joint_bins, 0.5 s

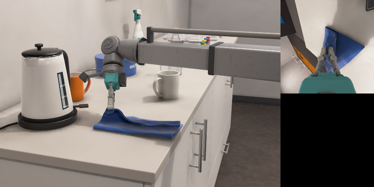R joints 56 224 206 36 -107 -21, 615 -650 57, 31 55 -78, -39 -67 -63, 4. Torso joints 588. Camera 962 282 396, -41 -86 -29, -90 43 -1

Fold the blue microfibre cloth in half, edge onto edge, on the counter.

132 131 131 86 143 115 22 127
